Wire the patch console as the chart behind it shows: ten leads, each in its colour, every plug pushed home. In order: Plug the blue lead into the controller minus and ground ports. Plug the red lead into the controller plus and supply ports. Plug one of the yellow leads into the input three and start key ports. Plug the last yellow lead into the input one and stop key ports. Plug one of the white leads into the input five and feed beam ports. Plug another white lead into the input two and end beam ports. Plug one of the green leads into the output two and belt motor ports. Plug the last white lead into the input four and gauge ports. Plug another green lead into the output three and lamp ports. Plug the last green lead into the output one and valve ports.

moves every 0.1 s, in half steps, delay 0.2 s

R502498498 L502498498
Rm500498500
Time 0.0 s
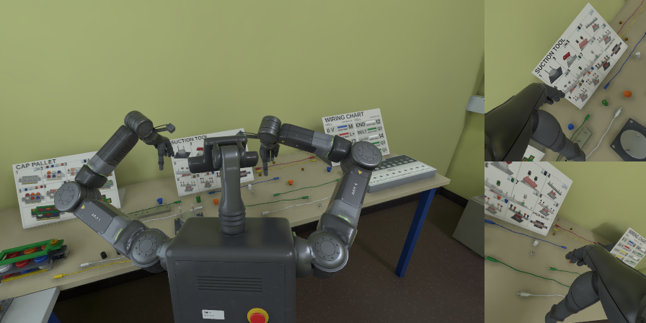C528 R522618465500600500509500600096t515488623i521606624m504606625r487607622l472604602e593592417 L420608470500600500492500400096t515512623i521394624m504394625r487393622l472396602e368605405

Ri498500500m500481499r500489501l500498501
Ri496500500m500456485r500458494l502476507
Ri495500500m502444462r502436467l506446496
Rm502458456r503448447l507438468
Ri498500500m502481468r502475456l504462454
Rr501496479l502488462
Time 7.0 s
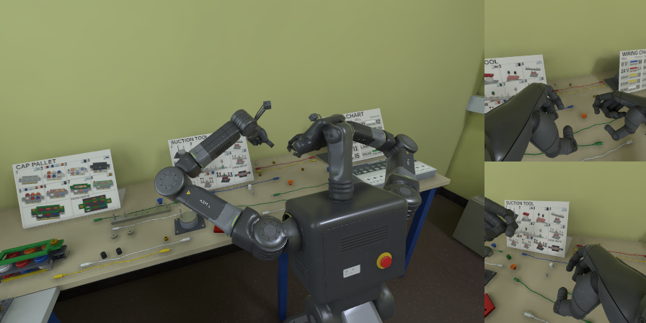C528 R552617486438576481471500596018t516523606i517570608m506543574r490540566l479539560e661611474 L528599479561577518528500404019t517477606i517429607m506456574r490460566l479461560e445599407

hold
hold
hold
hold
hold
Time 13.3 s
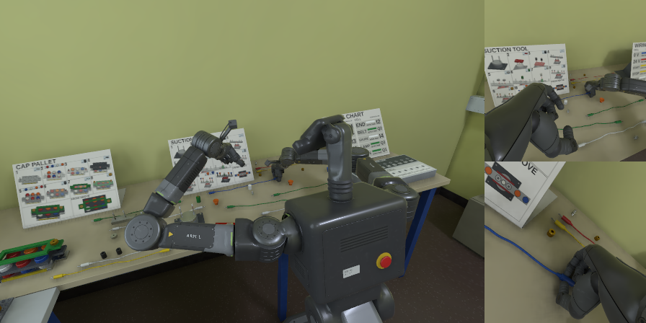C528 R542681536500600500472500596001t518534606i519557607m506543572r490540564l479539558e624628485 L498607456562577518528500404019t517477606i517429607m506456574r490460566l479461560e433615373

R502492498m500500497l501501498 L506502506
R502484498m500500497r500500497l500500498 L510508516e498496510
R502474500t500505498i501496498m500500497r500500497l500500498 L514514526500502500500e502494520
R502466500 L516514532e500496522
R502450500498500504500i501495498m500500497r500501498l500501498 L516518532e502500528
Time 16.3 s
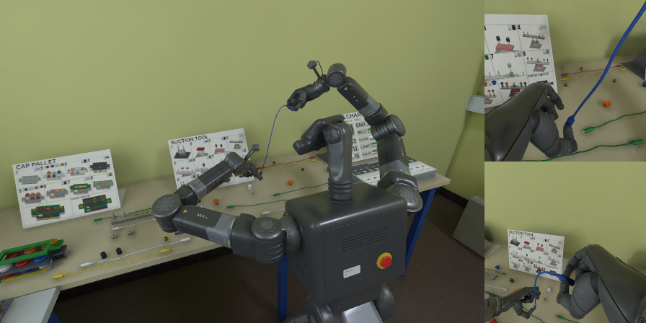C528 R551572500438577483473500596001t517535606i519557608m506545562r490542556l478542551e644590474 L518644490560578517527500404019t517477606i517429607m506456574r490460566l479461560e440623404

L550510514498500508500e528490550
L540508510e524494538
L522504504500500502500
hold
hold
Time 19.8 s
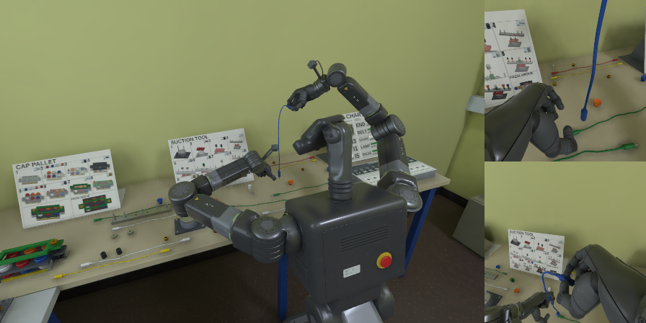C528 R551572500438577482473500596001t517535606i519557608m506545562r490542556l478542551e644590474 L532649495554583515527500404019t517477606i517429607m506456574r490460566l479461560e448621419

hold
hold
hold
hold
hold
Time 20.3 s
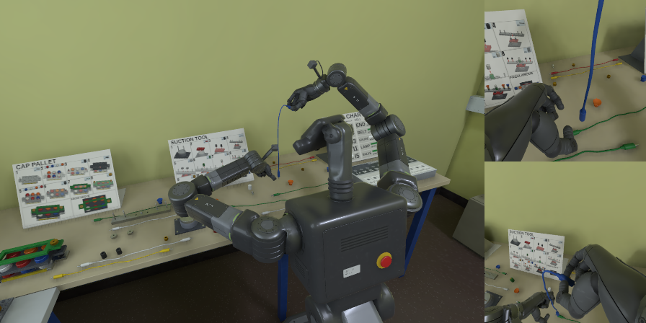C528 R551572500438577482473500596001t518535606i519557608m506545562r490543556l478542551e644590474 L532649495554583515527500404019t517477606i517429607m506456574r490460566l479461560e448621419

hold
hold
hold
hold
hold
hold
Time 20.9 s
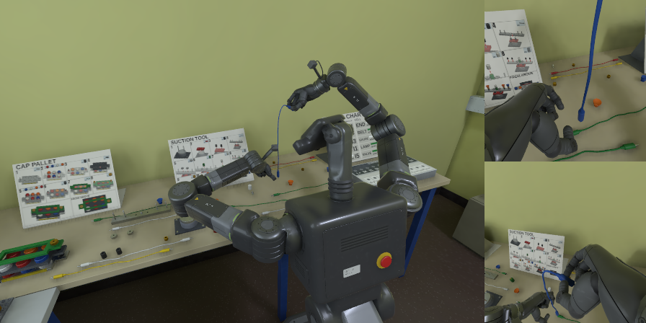C528 R551572500438577482473500596001t518535606i519557608m506545562r490543556l478542551e644590474 L532649495554583515527500404019t517477606i517429607m506456574r490460566l479461560e448621419

hold
L508498498498500500500
L516498498496500498500
L522498500496500496500
L522498502
L524498504498498498500
L524496506
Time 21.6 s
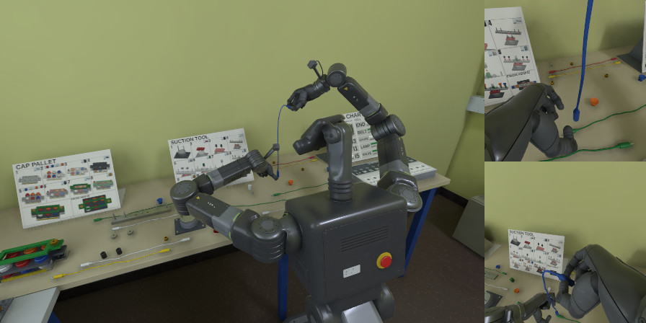C528 R551572500438577482473500596001t518535606i519557608m506545562r490543556l478542551e644590474 L535649495555582514527498404019t517477606i517429607m506456574r490460566l479461560e449621421

hold
L506498500
hold
hold
hold
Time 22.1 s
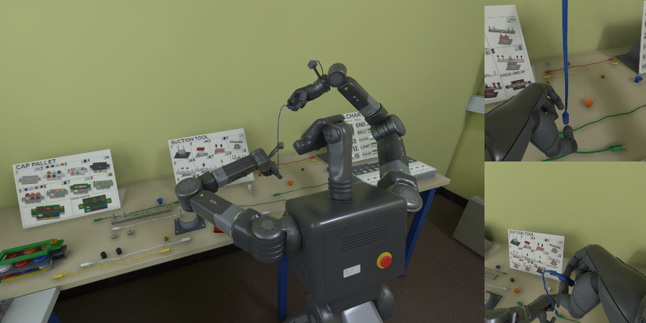C528 R551572500438577482473500596001t518535606i519557608m506545562r490543556l478542551e644590474 L539648496556582513528496404019t517477606i517429607m506456574r490460566l479461560e452621424

hold
Lt500498500i500503500
Rt500504498 L502498498t501495500i501505500
hold
Li500505500
Li500505500
Lt500499500i500505500
Lt500498500i501505500
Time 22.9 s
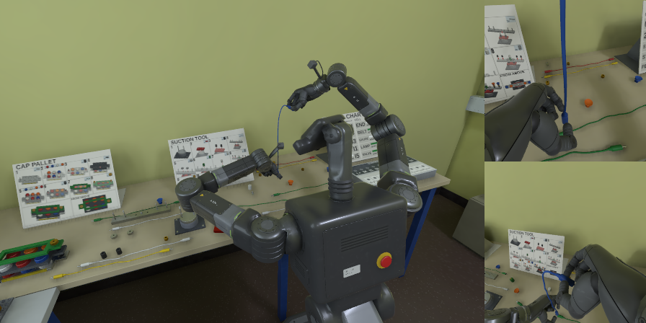C528 R551572500438577482473500596001t518534606i519556608m506545562r490543556l478542551e644590474 L539649496556582513528496404012t518472606i518434607m506456574r490460566l479461560e452621424

Lt500497500i501505500
Lt500496500i501505500
Lt500496500i500505500
Lt500496500i500505500
Lt500501500i500501500l500500499
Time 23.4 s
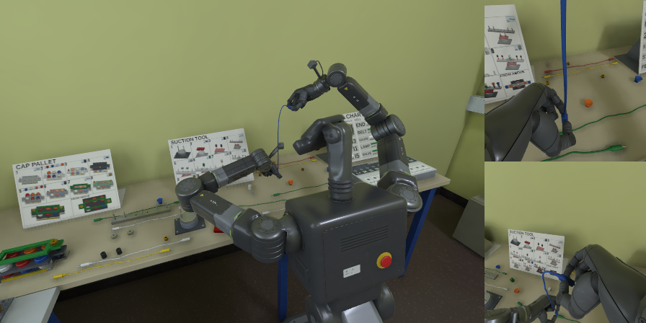C528 R551572500438577482473500596001t518534606i519556608m506545562r490543556l478542551e644590474 L539649496556582513528496404005t518469606i519442608m506456574r490460566l479461560e452621424

Lt500498498i501503497m500500499r500500498
Lt500495497i501505496m500500497r500500497l501500497
Lt501493497i501506496
Li501507497m500500497r500500497l501499497
Lt501494497m500500497r500500497l501500497
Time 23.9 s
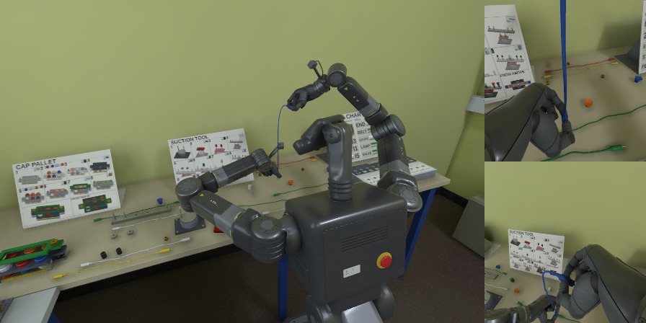C528 R551572500438577482473500596001t518534606i519556608m506545562r490543556l478542551e644590474 L539649496556582513528496404002t518467606i519444608m506456573r490460565l479461559e452621424

Lm500500497
Lt500494497m500500497r500500497l500500498
hold
Lm500500497r500499497l500500498
hold
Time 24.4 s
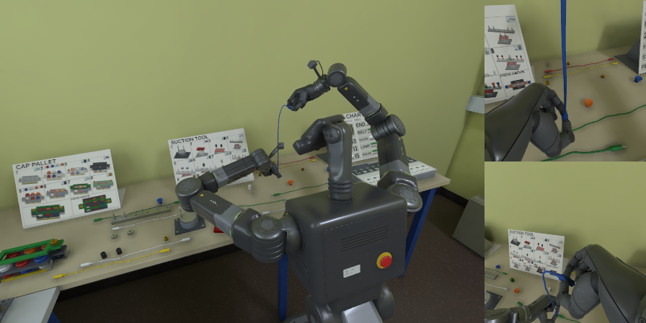C528 R551572500438577482473500596001t518534606i519556608m506545562r490543556l478542551e644590474 L539649496556582513528496404001t518466606i518444608m506456568r490460561l479461555e452621424

Li502508496m500500497r500499498l500499498
hold
hold
Lm500499498r499499499l500499499
hold
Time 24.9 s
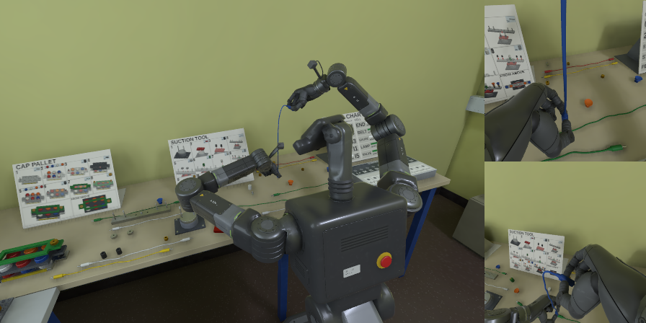C528 R551572500438577482473500596001t518534606i519556608m506545562r490543556l478542551e644590474 L539649496556582513528496404001t518466606i519444608m506456564r490459557l479460552e452621424

hold
Lr500499499l500499499
R500502498 L498492498
R502524498 L488474494t501495498i500507496r500499499
R504548498 L476452492502500500500t501496498i500506496
R506572498 L464430488
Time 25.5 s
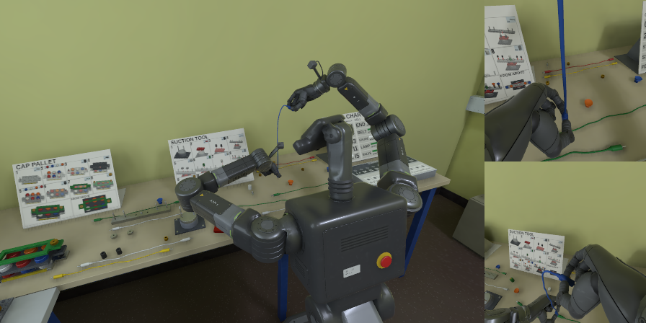C528 R551573500438577482473500596001t518534606i519556608m506545562r490543556l478542551e644590474 L539648496556582513528496404001t518466606i520444608m506455563r490457556l478458551e452621424

R506586500 L458416486502502502500e482458468
R506594500 L456412486502502502500t500496498
R504596498 L458408488502500502500
R500594498498500502500 L464408488502500504500
R496594496498500504500 L470404490500500506500
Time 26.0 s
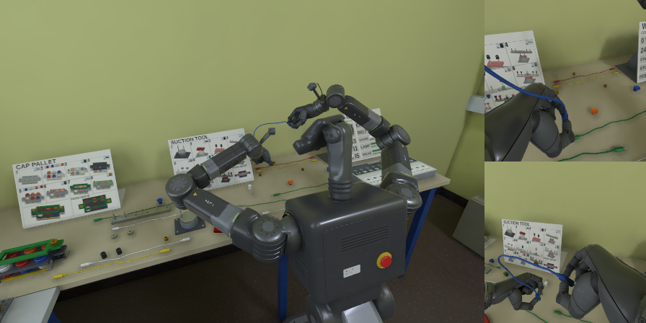C528 R553594501438577483473500596001t518534606i519556608m506545562r490543556l478542551e653602475 L529628493555582514527498404002t518466607i519444608m506455563r490457556l478458550e448612417

R490594494498500504500 L480400494498500510500
R482592492498498506500 L490396496496500514500e530434514
R474588490498498508500 L502400498496500518500e540426516
R466588486498500510500e500546504 L510398500496500520500
R460588484498500510500 L516400504494500522500
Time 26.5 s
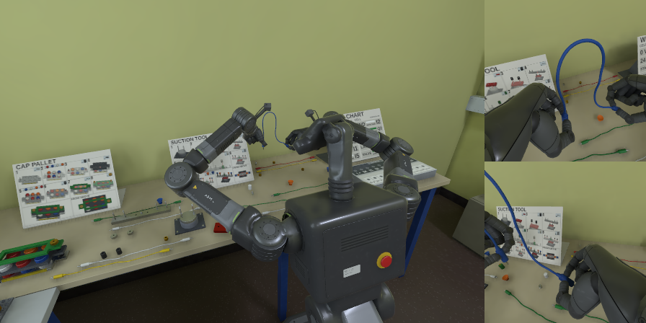C528 R550619500435574481472500596001t518534606i519556608m506545562r490543556l478542551e659616475 L522603492548587514528500404002t518466607i519444608m506455563r490457556l478458550e450600416

R460578486498500510500 L518400504494500522500
R466570486496500510500 L516418500494500518500
R474550490 L512436500496500514500
R486526492500502504500 L506464500498500508500
hold
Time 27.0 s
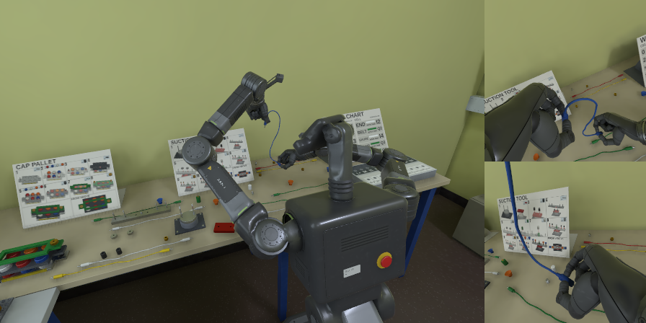C528 R539641497429567479472500596001t518534606i519556608m506545562r490543556l478542551e657630477 L526578493531595508527500404002t518466607i519444608m506455563r490457556l478458550e469579422

R500498498500500500500
hold
hold
hold
hold
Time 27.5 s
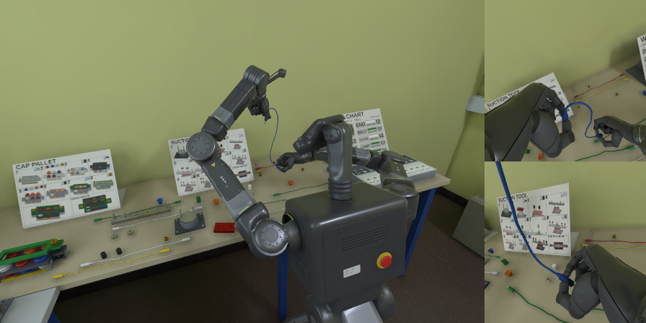C528 R539642496428567479472500596001t518534606i519556608m506545562r490543556l478542551e657631477 L526577493530595508527500404002t518466607i519444608m506455563r490457556l478458550e470578422

hold
Rt500503499i501497498
Rt500501500i500499500
Rt500499500i500501500
Rt500499500
Rt500498500i500502500
Rt500497501i499503500
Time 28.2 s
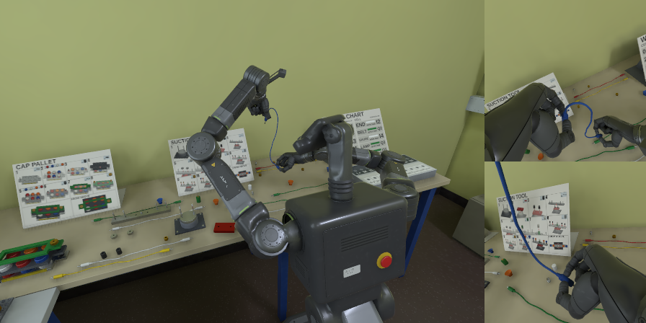C528 R539642496428567479472500596003t518533607i519557608m506545562r490543556l478542551e657631477 L526577493530595508527500404002t518466607i519444608m506455563r490457556l478458550e470578422

Rt500494500i499508500m500499502r500499502l500499501
Rt499490501i498511500m500498507r500498504
Rt499493500m500498508l500498505
Rt499496499m500499507r500499506l500499504
Rm500500505
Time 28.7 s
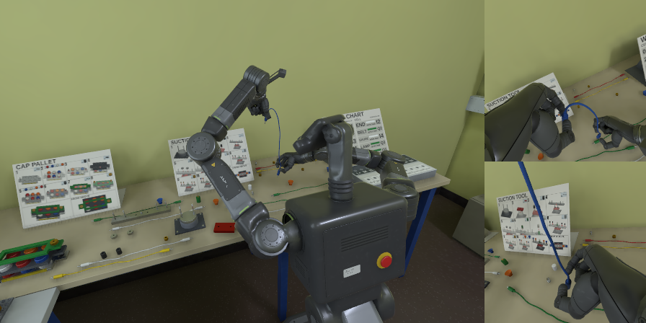C528 R539642496428567479472500596012t518527607i518565608m506544565r490542558l478541552e657631477 L526577493530595508527500404002t518466607i519444608m506455563r490457556l478458550e470578422

Rm500501504r500500504l501500502
hold
Rr500500502l500500502
Rr500500502l500500502
R502502498
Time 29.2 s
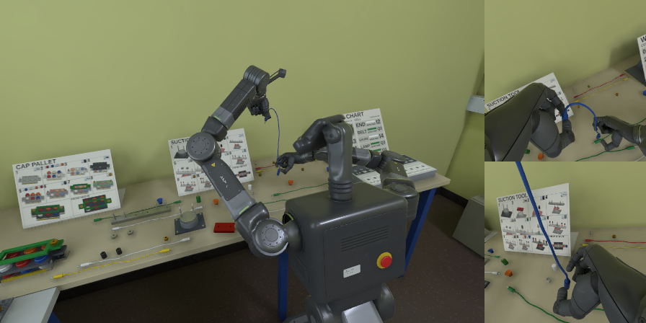C528 R539642496428567479472500596019t517523606i517570608m506544574r490541564l479540557e657631477 L526577493530595508527500404002t518466607i519444608m506455563r490457556l478458550e470578422

R504508500
R506516502502500498500l501500501 Lt499497498
R508524502
R508528502500500498500
R508526502
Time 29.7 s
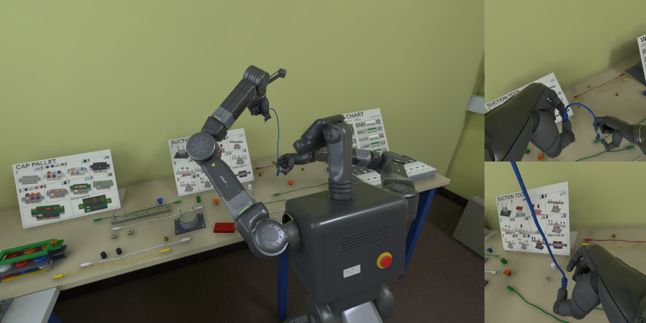C528 R539644497429567479472500596019t517523606i517570608m506544574r490541566l479540559e657632476 L526577493530595508527500404002t518466607i519444608m506455563r490457556l478458550e470578422

hold
R502502498
hold
R500498498
hold
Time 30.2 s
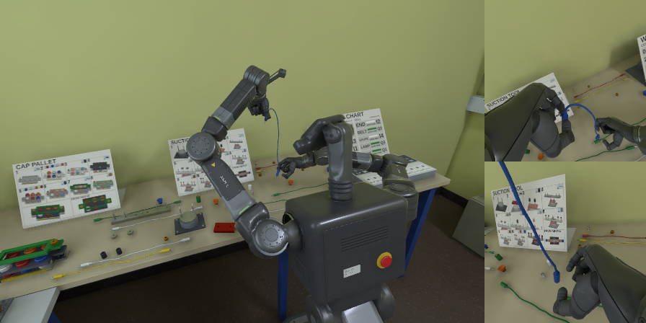C528 R541649497429568479472500596019t517523606i517570608m506544574r490541566l479540559e659634475 L526577493530595508527500404002t517466606i519444608m506455563r490457556l478458550e470578422

hold
R498498498
R498500498
hold
R500498498
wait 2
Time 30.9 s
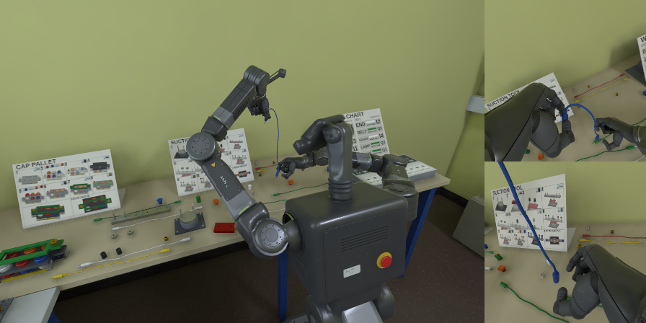C528 R541649497429568479472500596019t517523606i517570608m506544574r490541566l479540559e659634475 L526577493530595508527500404002t517466606i519444608m506455563r490457556l478458550e470578422

R498496496502500502500
R496492494504502504500
R494490494502502506500
R490490494502500504500
R488492492502500502500
R488492494
R490494494
